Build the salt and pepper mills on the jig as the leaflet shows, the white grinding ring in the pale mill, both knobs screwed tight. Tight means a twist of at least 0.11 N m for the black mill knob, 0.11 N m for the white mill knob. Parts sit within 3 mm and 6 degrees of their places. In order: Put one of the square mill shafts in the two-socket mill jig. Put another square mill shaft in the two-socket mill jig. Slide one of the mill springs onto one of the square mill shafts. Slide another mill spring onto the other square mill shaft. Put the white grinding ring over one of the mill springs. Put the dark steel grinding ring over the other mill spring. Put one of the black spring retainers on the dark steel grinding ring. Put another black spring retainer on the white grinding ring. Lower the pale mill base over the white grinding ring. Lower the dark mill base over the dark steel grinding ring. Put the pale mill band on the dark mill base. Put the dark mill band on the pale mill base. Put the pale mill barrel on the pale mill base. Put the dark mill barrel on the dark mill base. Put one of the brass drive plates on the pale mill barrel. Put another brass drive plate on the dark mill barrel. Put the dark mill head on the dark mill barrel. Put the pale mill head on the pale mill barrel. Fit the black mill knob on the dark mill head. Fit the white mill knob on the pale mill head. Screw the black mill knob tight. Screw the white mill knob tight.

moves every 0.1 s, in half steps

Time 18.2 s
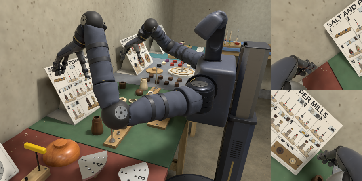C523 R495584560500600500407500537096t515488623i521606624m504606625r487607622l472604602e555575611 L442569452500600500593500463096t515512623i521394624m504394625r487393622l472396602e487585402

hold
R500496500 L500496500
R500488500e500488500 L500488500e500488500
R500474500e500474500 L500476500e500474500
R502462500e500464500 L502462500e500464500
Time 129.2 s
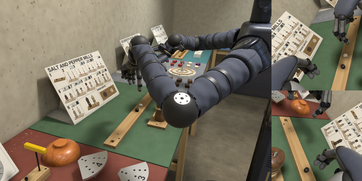C523 R528598514503600492405500468068t515505624i524588626m506588626r490540566l479540559e594566594 L501588473508600504540500408068t515495624i524412625m507412625r490460566l479460559e530567378

R485506579500508500500l500499500
R491512555500504500500e532494520
R494512529500502500500
R496506512
hold
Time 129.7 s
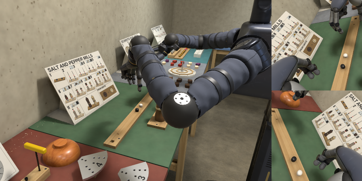C523 R524600530502600491404500472068t515505624i524588626m506588626r490540566l479539559e602565599 L501588473508600504540500408068t515495624i524412625m507412625r490460566l479460559e530568378

hold
hold
R502496498 L502498500
R502488498e500488500 L500490500e500486498
R500476500e500474500 L500476500e500472498
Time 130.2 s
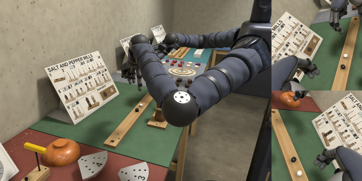C523 R525599530502600491404500472068t515505624i524588626m506588626r490540566l479539559e601564599 L501587473508600504540500408068t515495624i524412625m507412625r490460566l479460559e530566378

R500464500e500464500 L500464498e500462500
R500454500e498458500 L502454498e498460502
R500450500e498456500 L500450500e497460504
R500452500e498456500 L500454502e497458504
R500462500e500460500 L500462500e500458500
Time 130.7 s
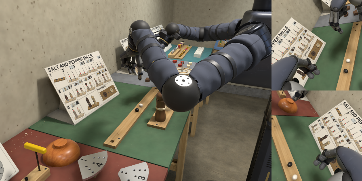C523 R524586530502600492404500472068t515505624i524588626m506588626r490540566l479539559e601553599 L501575473508600504540500408068t515495624i524412625m507412625r490460566l479460559e530556378

R502464500e500462500 L500462500e500460500
R502464500e500464500 L500462500e500462500
R500464500e500464500 L500464500e500464500
R500464500e500464498 L500466500e502466500
R500458500e498460500 L500460500e500460500
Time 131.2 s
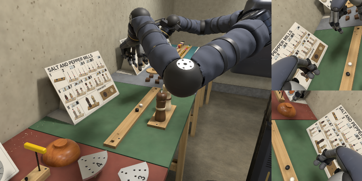C523 R525576530502600491404500472068t515505624i524588626m506588626r490540566l479539559e601543599 L501565473508600504540500408068t515495624i524412625m507412625r490460566l479460559e530545378

R500460500e498462500 L502460500e500460500
R500464500e500462500 L502460498e500462500
R500464500e500462500 L500462500e500464500
R500464500e500464500 L500464500e500464500
R502466500e500466500 L500466500e500464500
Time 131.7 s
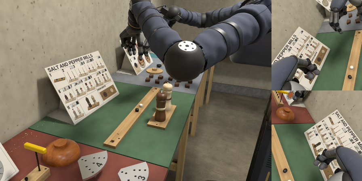C523 R525567530502600492404500472068t515505624i524588626m506588626r490540566l479539559e601532599 L501555473508600504540500408068t515495624i524412625m507412625r490460566l479460559e529535378

R502468500e500466500 L500468500e500466500
R500466500e500466500 L500468500e500468500
R500470500e500470498 L500472500e502468500
R500482500e502476498 L500482500e504472499
hold
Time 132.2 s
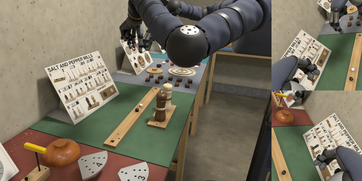C523 R525559530502600492404500472068t515505624i524588626m506588626r490540566l479539559e601524599 L501547473508600504540500408068t515495624i524412625m507412625r490460566l479460559e530526378

hold
hold
hold
hold
L503516506500498502500t500493500i500507500m500507500
